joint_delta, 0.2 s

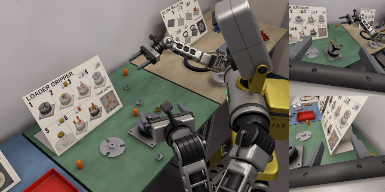R joints 10 54 10 98 -74 56 -59, 519 -342 211, 72 65 -26, 70 -69 19, 62. L joints 42 56 17 121 -60 86 -5, 342 223 424, 37 -88 -30, -92 -40 5, 110. Torso joints 425. Base. Camera 306 822 990, 11 -76 -64, -99 -13 -1

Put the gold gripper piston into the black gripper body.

R534518432493413431609500 B500500500
